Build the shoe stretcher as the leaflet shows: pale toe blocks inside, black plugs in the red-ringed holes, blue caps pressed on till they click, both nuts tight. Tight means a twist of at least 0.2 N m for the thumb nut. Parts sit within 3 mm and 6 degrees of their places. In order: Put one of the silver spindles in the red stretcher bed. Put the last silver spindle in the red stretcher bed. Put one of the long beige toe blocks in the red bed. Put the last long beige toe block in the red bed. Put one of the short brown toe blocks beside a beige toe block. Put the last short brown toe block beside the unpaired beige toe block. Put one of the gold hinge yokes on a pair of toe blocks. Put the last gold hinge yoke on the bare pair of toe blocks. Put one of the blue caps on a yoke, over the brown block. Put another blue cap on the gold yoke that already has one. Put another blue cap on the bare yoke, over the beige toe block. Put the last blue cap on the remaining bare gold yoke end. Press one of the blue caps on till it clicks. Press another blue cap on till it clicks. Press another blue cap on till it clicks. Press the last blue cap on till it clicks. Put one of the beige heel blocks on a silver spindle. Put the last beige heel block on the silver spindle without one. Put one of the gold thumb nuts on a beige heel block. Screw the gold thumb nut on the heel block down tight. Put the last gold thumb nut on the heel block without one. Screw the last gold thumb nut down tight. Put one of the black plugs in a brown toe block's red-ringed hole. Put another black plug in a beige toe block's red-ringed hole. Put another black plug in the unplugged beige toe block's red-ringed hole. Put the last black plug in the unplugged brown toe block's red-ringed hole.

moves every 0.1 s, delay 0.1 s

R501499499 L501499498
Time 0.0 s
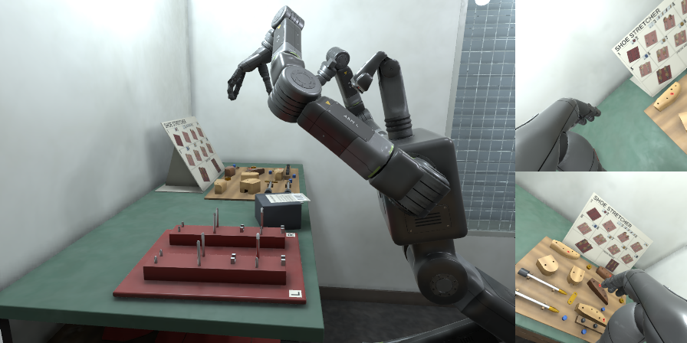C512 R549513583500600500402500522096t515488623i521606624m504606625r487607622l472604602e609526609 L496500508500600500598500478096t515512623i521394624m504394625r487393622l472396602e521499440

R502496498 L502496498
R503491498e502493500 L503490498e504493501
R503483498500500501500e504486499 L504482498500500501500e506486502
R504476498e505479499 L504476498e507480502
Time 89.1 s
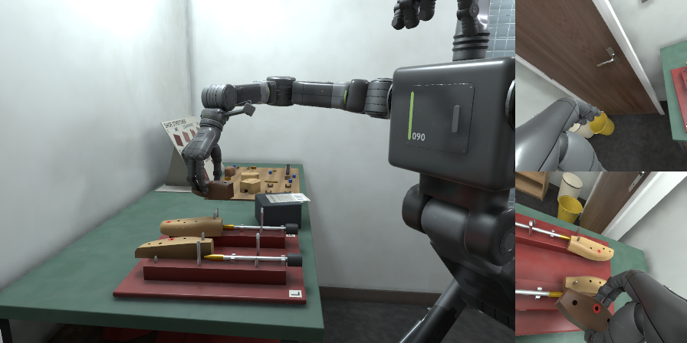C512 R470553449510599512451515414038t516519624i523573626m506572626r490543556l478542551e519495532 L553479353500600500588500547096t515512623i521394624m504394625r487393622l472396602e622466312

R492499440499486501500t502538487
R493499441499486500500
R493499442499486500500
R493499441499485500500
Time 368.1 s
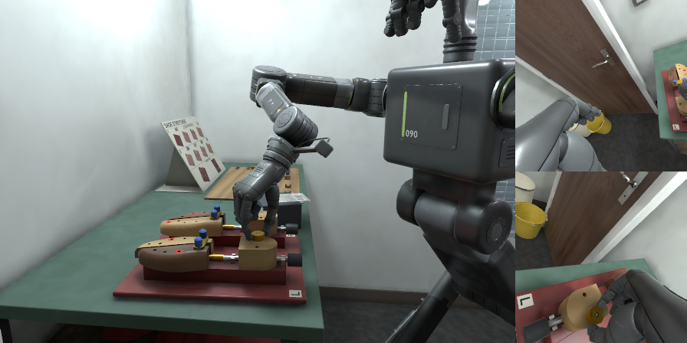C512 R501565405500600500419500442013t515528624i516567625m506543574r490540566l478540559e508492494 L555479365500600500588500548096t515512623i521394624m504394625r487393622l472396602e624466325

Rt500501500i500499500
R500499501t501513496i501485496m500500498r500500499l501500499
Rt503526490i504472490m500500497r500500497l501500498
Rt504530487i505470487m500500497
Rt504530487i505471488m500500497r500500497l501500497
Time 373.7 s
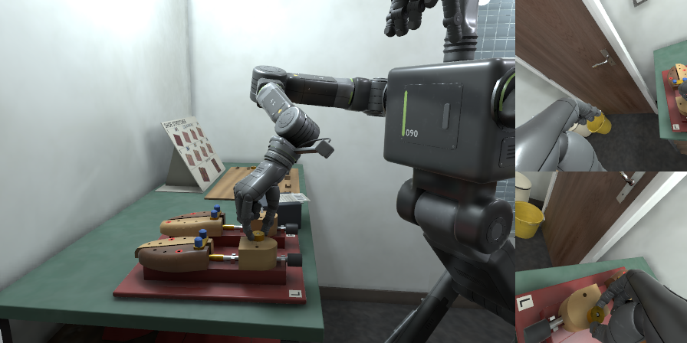C512 R501565404500600500416499446008t512531624i517564626m507544569r490540561l479540555e508492493 L556479365500600500588500548096t515512623i521394624m504394625r487393622l472396602e624466325

R500499503500522500500t511535483m500500497r500501497l500500498e503500480
R501499502500522500500
R501499501500522500500i506465482m500500497r500501498l500501498
R502498500500522500500
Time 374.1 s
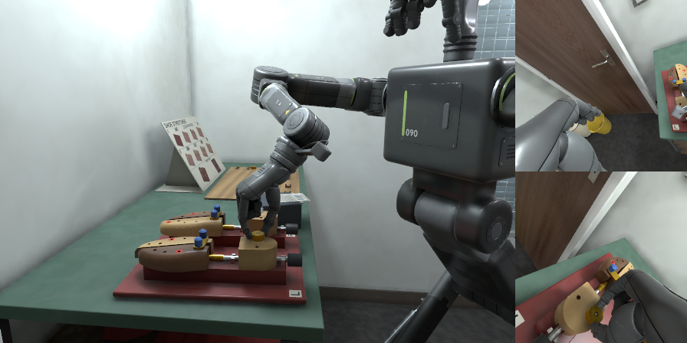C512 R501565405499600500404499473007t512532624i516563625m507544566r490541558l479540553e509493486 L555479365500600500588500548096t515512623i521394624m504394625r487393622l472396602e624466325

R502498500500521500500t513535483m500501498r500501498
R503498496500521499500t513533484i506469484m500501498l500501499e505503479
R503498495500517500500e505500481
R506497491t505516492i505474485r499502499
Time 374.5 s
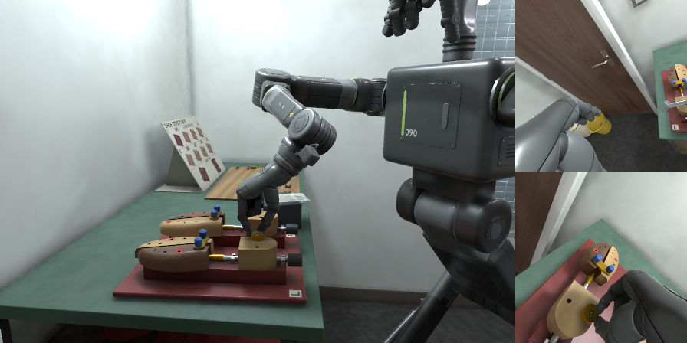C512 R500565408499600501400499504000t514550617i517553622m507545563r490542556l478541551e510495480 L555479366500600500588500548096t515512623i521394624m504394625r487393622l472396602e624466325

hold
hold
Rt507515492i506471484
Rt507514494
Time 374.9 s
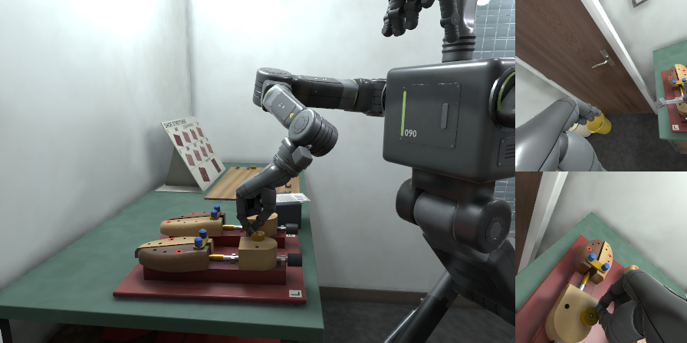C512 R500565407499600501401499512000t512552617i517555623m507545563r490543556l478542551e511495477 L555479366500600500588500548096t515512623i521394624m504394625r487393622l472396602e624466325

R505497493498499499500t506504499i504480490m500500502r500499502l500499501
R505497493t505485505i501500498m500499507r500498506l501498505
Rt503472507i499514501m500500507r500499506
R505498493499496500500t503471507i499515501m499499509r500498508l501499507
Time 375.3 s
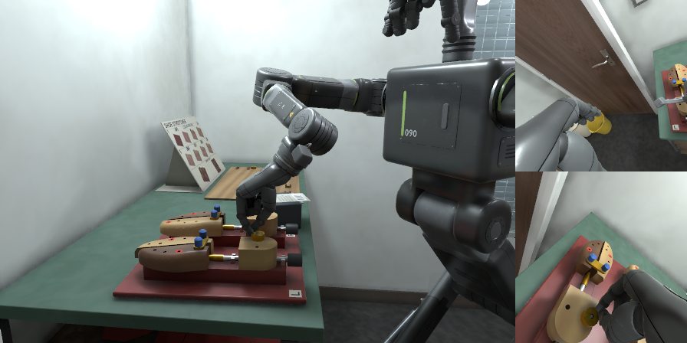C512 R500564407499600500401499512000t510551617i516557624m507544567r490542559l478540554e511495478 L555479365500600500588500548096t515512623i521394624m504394625r487393622l472396602e624466325

R506500494500478499500t504468508
R506501495500459499500t507468506e493496531
R503503499500448499500t512474504l500500501e492493543
R500499501499449500500t505495500
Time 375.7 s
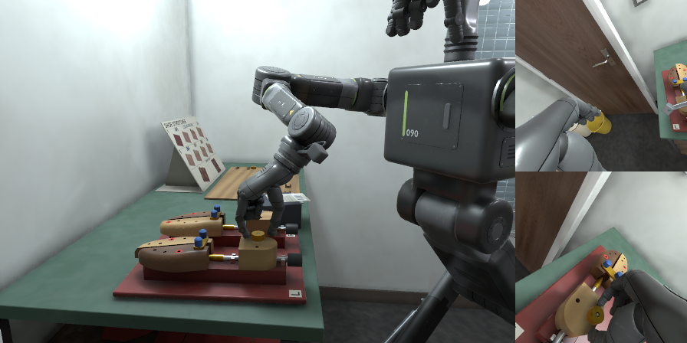C512 R502565404500600501403500477025t513518625i515571625m506543574r490540566l479539559e510494482 L556479364500600501588500548096t515512623i521394624m504394625r487393622l472396602e625466325

R500499503499465500500t501506500
R500499502499484500500t498510499
Rt498507500
hold
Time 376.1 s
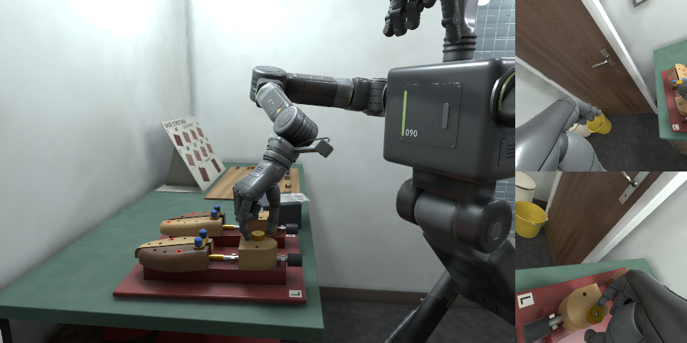C512 R501565405500600500419500442022t516520624i515571625m506543574r490540566l478539559e508492494 L555479365500600500588500548096t515512623i521394624m504394625r487393622l472396602e624466325

hold
hold
hold
R501498503
hold
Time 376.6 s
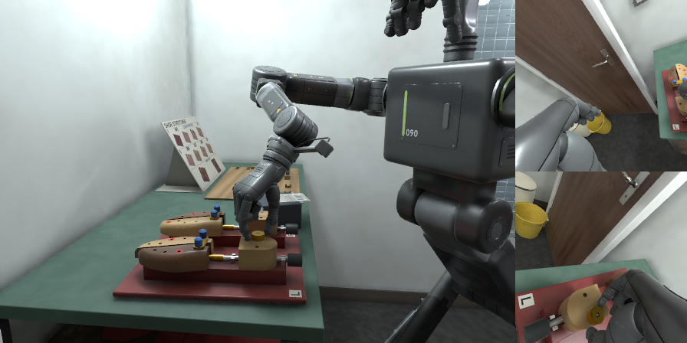C512 R501565404500600500419500441020t515522625i515571625m506543574r490540566l478539559e508492494 L555479365500600500588500548096t515512623i521394624m504394625r487393622l472396602e624466325

hold
R500499501
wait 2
Rt500505500i500496501
R501500501
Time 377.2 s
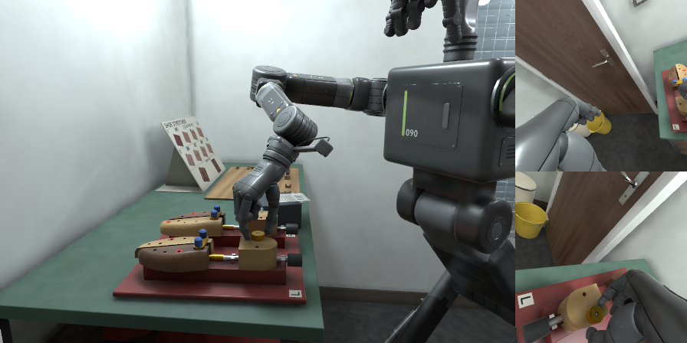C512 R501564405500600500419500441020t515522625i515571625m506543574r490540566l478539559e508492495 L555479365500600500588500548096t515512623i521394624m504394625r487393622l472396602e624466325

Rt500505500i500495500
Rt500505500i500493500
Rt500505500i500493500
Rt500505500i500498500
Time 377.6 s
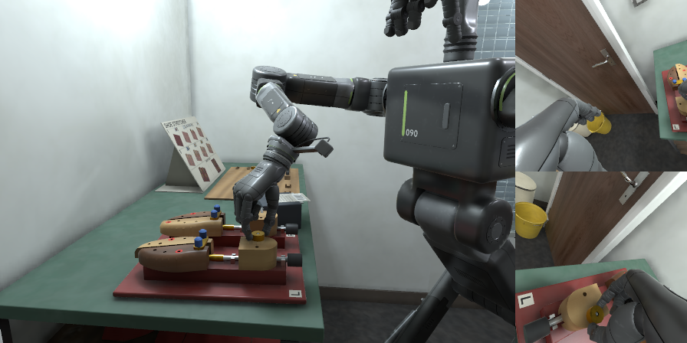C512 R501565405500600500419500441012t515528625i515567626m506543574r490540566l478539559e508492494 L555479365500600500588500548096t515512623i521394624m504394625r487393622l472396602e624466325

Rt501508498i501490497
Rt502521492i504476491m500500498r500501498l500500498
Rt504533485i507464483m500500497r500500497l501500497
Rt504536483i507462481
R501499501499504500500t504536483m500500497r500500497l501501497
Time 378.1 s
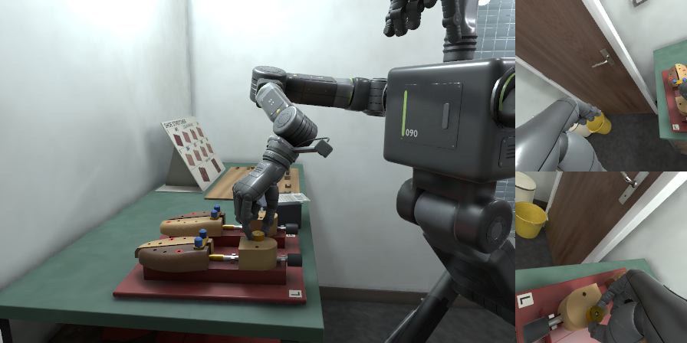C512 R501565405500600500419500442008t515531624i515564626m506544572r490540564l479539557e508492494 L555479365500600500588500548096t515512623i521394624m504394625r487393622l472396602e624466325

R501499501499512500500m500500497r500500497
R502499500500518500500t504533485i507466484m500500497l500500498
R501499500500521500500t505534485i507465483m500500497r500501497l500500498e502500481
R501498500500522500500t507535483i508463481m500500497l500500498
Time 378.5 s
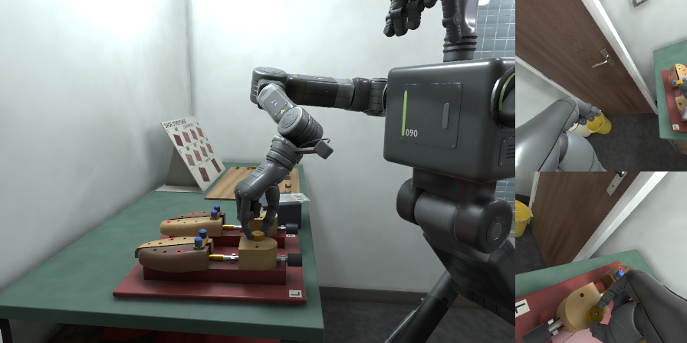C512 R501565405500600499410500456007t513532624i515564626m506544568r490540561l479540555e508493492 L555479365500600500588500548096t515512623i521394624m504394625r487393622l472396602e624466325

R501498501500522500500m500500497r500501497l500501498
R501498501500522500500t510535483m500500497l500501498
R501498501500522500500
R501498501500522500500t513535484i507464482m500501498r500501498l500501499e505500479
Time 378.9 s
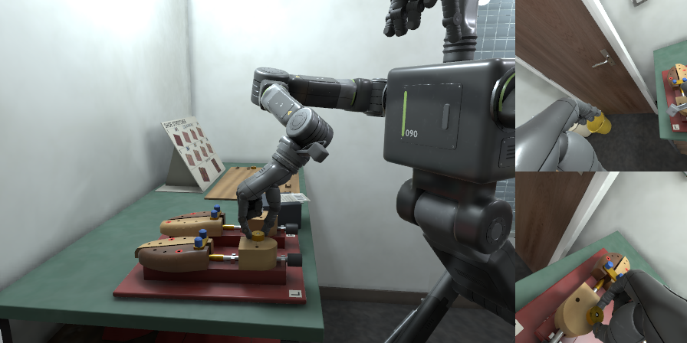C512 R501565405500600499401500484006t508532623i515563625m506544565r490541557l478541552e509494485 L555479365500600500588500548096t515512623i521394624m504394625r487393622l472396602e624466325

R502498499500521500500
R503498496500516500500
R503497495499509500500t510530485r500501499
Rt506515492i506472484
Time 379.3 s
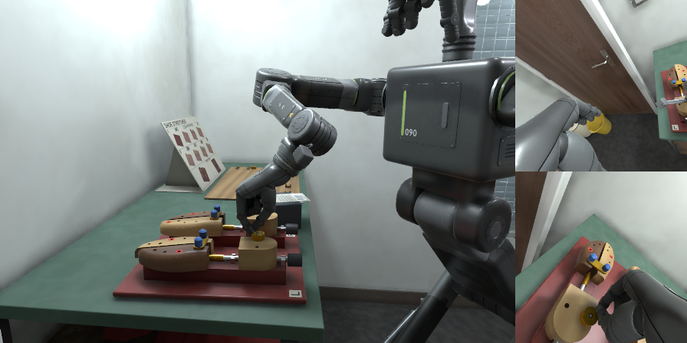C512 R500565407499600500401499511000t512552617i517554623m506545563r490542556l478542551e511495479 L555479366500600500588500548096t515512623i521394624m504394625r487393622l472396602e624466325

R506497493
Ri506471484
hold
R506497493t507505498i504480490m500500502r500499502l501499501
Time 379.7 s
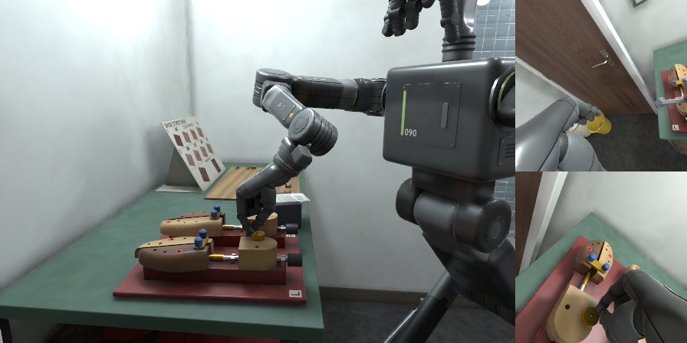C512 R500565407499600500401499512000t510553617i516555624m506545563r490543556l478542551e511495478 L555479366500600500588500548096t515512623i521394624m504394625r487393622l472396602e625466325

R505496493499500499500t505485505i500499498m500500504r500499504l501497503
R505497493t503471507i499514501m500498508r500498508l501498507
R505498493499496500500t503471507i499516501m500499509r500499505
R505500494500478500500t504469508i499515502l500500504
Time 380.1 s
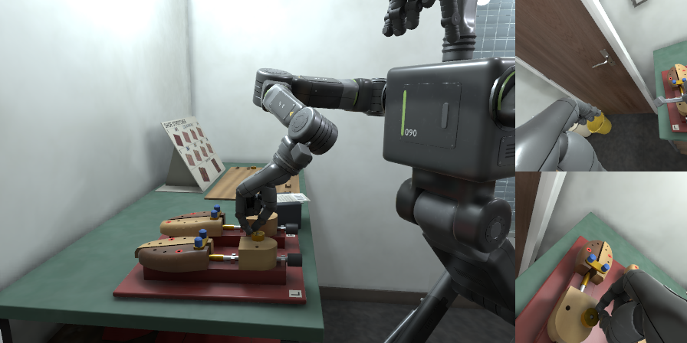C512 R500564406499600500401499513000t508547617i516562624m506543569r490541561l479539556e511495478 L555479365500600500588500548096t515512623i521394624m504394625r487393622l472396602e625466325

R505501495500459500500t507470507i499506501m500500502r500500502l500500502e493494531
R502503500500448500500t511477503m500500502e492495542
R500499502499449500500t504497500i500498499r500500502l500500501
R499498504499465500500t501506500r500500502
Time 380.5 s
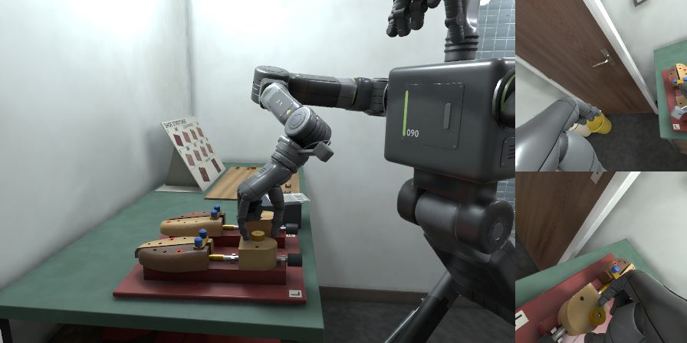C512 R502565404500600500408500460029t516513625i515573626m506543574r490541564l479539559e509493486 L556479364500600501588500548096t515512623i521394624m504394625r487393622l472396602e625466324

Rt498509500i500499500
hold
hold
hold
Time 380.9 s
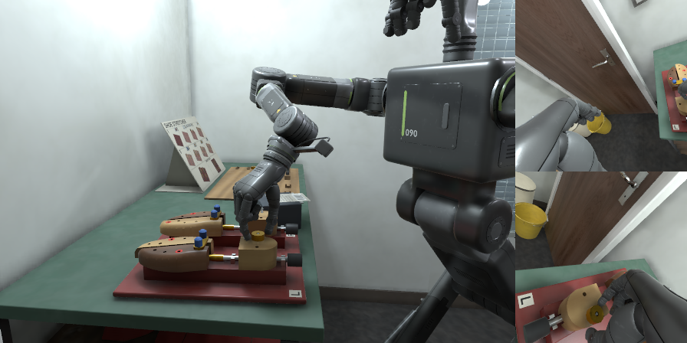C512 R501564405500600500419500442021t515522625i515572626m506543574r490541566l478539559e508493495 L555479365500600500588500548096t515512623i521394624m504394625r487393622l472396602e624466325

hold
Rt500503500i500496500
Rt500506500i500494500
R501500501i500494500
Rt500506500i500494500
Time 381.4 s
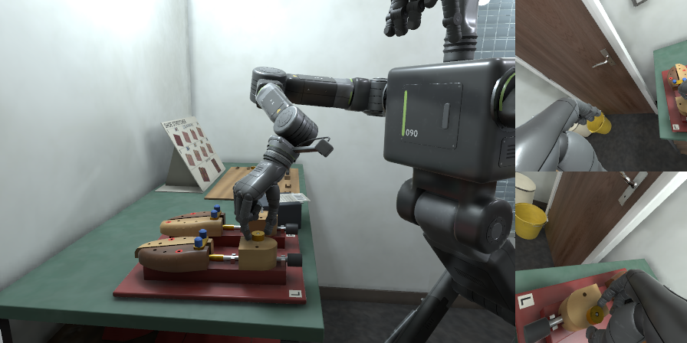C512 R501564405500600499419499442016t515524625i515569626m506543574r490541566l478539559e508493495 L555479365500600500588500548096t515512623i521394624m504394625r487393622l472396602e624466325

Rt500506500i500498500
hold
Rt501513496i502484495m500500499r500500499l501500499
Rt503526489i505470488m500500497r500500497l501500497
R500499501500501500500t504536482i508461480
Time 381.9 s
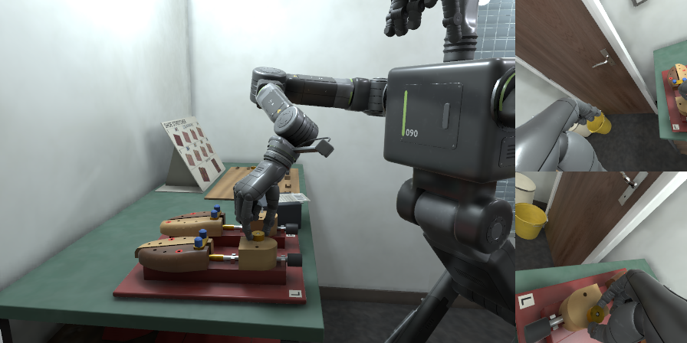C512 R502565405500600499419499442010t515530625i515567626m506543574r490541566l479539559e508493495 L555479365500600500588500548096t515512623i521394624m504394625r487393622l472396602e624466325

R501499501500508500500t504535483i507462481m500500497r500500497
R501499501500515500500m500500497r500500497l500500498e502497485
R501498501500520500500m500500497l500500498
R501498501500521500500t506535484m500500497r500500497l500501498
